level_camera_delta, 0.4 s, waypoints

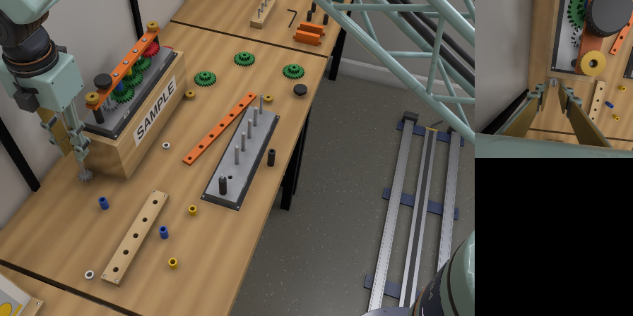R -360 753 631, 0 100 0, 94 0 -35, 28. Camera 878, 0 78 62, 100 0 0

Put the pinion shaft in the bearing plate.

R500548500500500501500
